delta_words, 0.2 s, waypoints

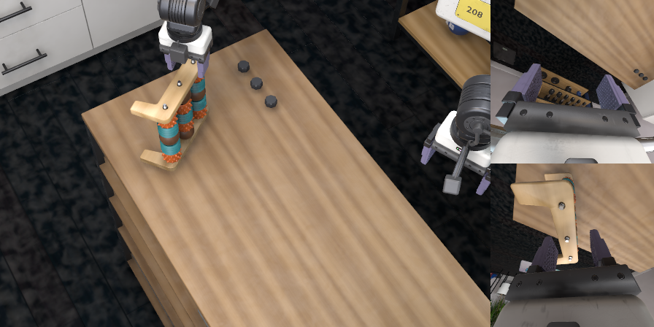R -117 1264 1042, 0 100 0, 95 0 -32, 56. L 360 1131 707, 0 100 0, -81 0 58, 94. Camera 1516, 0 85 53, 100 0 0

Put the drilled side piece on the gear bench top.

R left 24 near 12 cw 8 L away 1
